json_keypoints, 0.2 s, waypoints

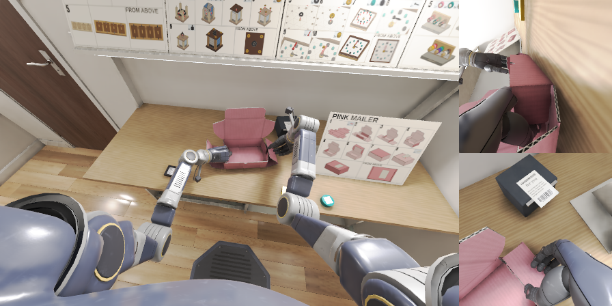R 614 -138 858, -2 66 -75, 48 -65 -59, 30, tips 15 25 124, 21 70 125, 4 71 125, -12 72 122, -27 75 109. L 586 103 806, 79 -5 -61, 2 100 -6, 0, tips 13 -44 121, 23 -56 126, 5 -54 124, -11 -43 56, -22 -42 51. Base. Camera 103 9 1472, 59 8 -81, 14 -99 0
{"right": {"points": [616.8, -217.5, 947.1, 601.9, -121.5, 872.4, 626.1, -154.0, 842.7], "thumb": [15.1, 25.2, 123.9], "index": [20.8, 69.8, 125.0], "middle": [4.1, 71.1, 124.8], "ring": [-12.0, 72.2, 121.8], "little": [-27.3, 74.5, 109.2]}, "left": {"points": [491.9, 109.0, 879.8, 586.6, 112.5, 805.5, 586.1, 92.5, 806.6], "thumb": [12.8, -44.1, 121.4], "index": [22.5, -56.2, 125.9], "middle": [5.5, -54.2, 123.9], "ring": [-10.5, -42.6, 55.8], "little": [-21.9, -42.0, 51.1]}, "base": [0.0, 0.0, 0.000]}

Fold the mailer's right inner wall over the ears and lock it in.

{"right": {"points": [610.3, -189.3, 948.8, 595.9, -93.3, 871.8, 625.6, -135.9, 838.0], "thumb": [14.5, 14.7, 125.6], "index": [20.8, 71.2, 125.2], "middle": [4.2, 71.9, 125.1], "little": [-27.1, 74.6, 109.3]}, "left": {"points": [492.1, 108.7, 870.3, 585.7, 111.9, 794.7, 585.1, 91.9, 795.7], "thumb": [20.7, -78.6, 100.2], "index": [19.0, -33.1, 114.2], "middle": [4.8, -34.2, 112.8], "ring": [-10.7, -42.9, 55.4], "little": [-21.3, -41.3, 51.2]}, "base": [0.0, 0.1, 0.000]}
